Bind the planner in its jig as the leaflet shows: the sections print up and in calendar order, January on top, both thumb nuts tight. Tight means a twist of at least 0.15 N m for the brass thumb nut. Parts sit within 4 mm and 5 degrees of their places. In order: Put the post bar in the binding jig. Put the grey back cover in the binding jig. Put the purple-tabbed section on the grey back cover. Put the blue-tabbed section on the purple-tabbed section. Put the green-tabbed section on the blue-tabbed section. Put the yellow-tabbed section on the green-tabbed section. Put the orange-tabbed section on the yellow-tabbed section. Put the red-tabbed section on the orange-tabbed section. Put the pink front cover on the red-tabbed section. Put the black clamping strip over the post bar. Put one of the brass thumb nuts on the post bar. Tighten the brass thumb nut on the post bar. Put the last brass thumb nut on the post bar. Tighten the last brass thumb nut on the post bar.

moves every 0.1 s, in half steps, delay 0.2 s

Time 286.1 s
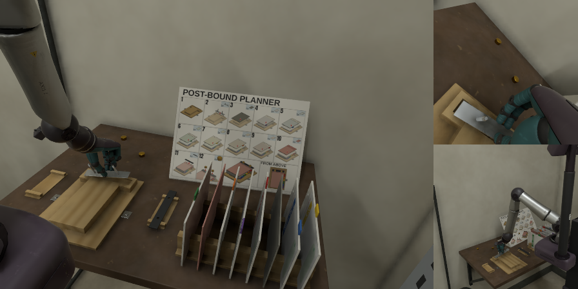C533 R428632416514599496523500597011t516533624i524559624m507559625r490543556l478542551e420496366

R508510506505506504500
R506510505
R504510502
hold
R502504496
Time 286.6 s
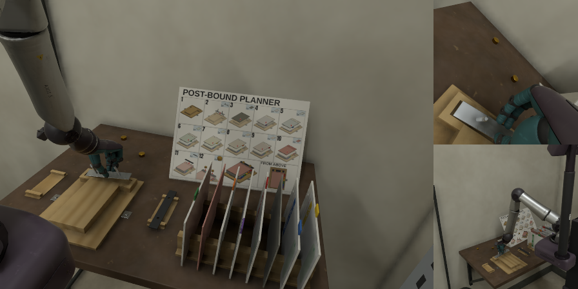C533 R428634417512599498526499597011t516533624i524559624m507559625r490543556l478542551e422498367

R500502496
R497502497
hold
R496500498
R498500499t505525489i498493498
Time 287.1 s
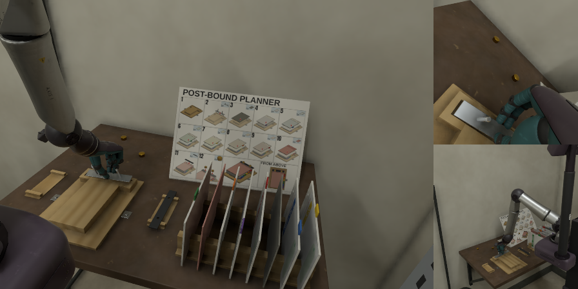C533 R428635417512599498526499596011t516533624i524559624m507559625r490543556l478542551e422499368

R498500499
hold
hold
hold
hold
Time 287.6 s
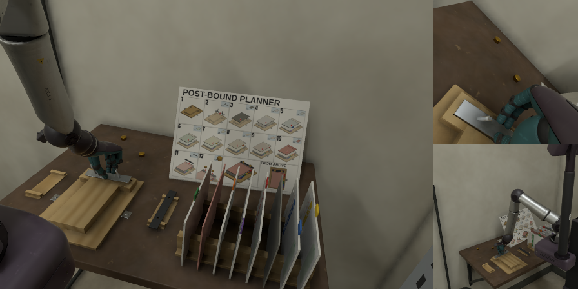C533 R428635417512599498526499597011t516533624i523559625m507559625r490543556l478542551e422499368

R503492497499498497500
R505486498496498494500
R505488498
R504494500
R503502499
R503504499
R502504496
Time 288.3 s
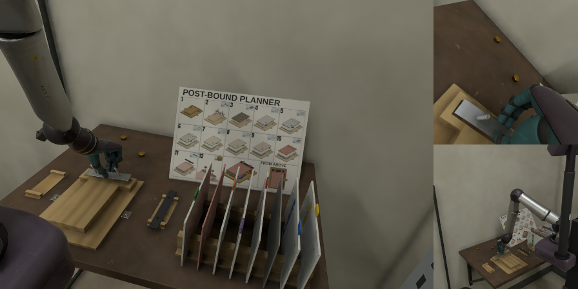C533 R428634417515599496525500597011t517533624i523559625m507559625r490543556l478542551e419498367

R500502496
R498502495
R497502497
R496502498
hold
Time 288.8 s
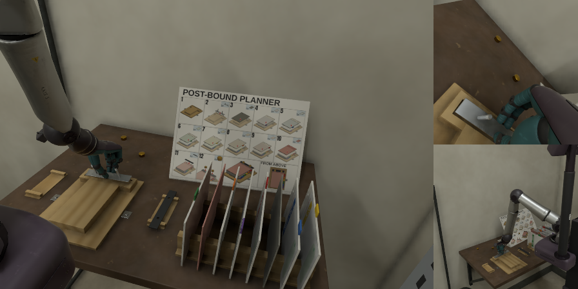C533 R428635417515599496525500597011t517533624i523560625m507559625r490543556l478542551e419499367

R498500499
hold
hold
R502492496501496498500
R504486495502492496500
R504488495
